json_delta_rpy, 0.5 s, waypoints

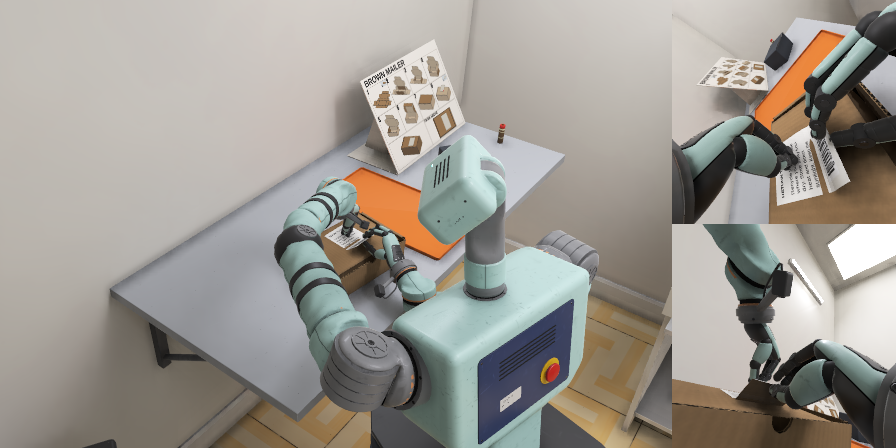R 537 -170 100, 94 10 -31, 33 -43 84, 5, tips 13 32 103, 17 49 105, 3 50 105. L 607 -164 85, 13 5 -99, -50 86 -3, 0, tips 11 -41 102, 17 -36 103, 4 -39 104. Base. Camera -450 700 1098, 64 -50 -59, -62 -79 0

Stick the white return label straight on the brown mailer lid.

{"right": {"position": {"x": -0.3, "y": 2.8, "z": 0.0}, "rotation": {"roll": -1.2, "pitch": 16.3, "yaw": -0.3}, "grip": 0.05, "thumb": {"thumb_x": 0.6, "thumb_y": 1.7, "thumb_z": -0.1}, "index": {"index_x": 0.0, "index_y": 0.7, "index_z": 0.0}, "middle": {"middle_x": 0.1, "middle_y": -0.1, "middle_z": 0.0}}, "left": {"position": {"x": 0.1, "y": 1.0, "z": -8.0}, "rotation": {"roll": 0.3, "pitch": 0.0, "yaw": -0.1}, "thumb": {"thumb_x": 7.1, "thumb_y": -29.7, "thumb_z": -20.3}, "index": {"index_x": -2.5, "index_y": 19.8, "index_z": -12.9}, "middle": {"middle_x": 0.9, "middle_y": 9.8, "middle_z": -5.7}}, "base": {"forward": 0.2, "left": 0.1, "turn_left": 0.0}}
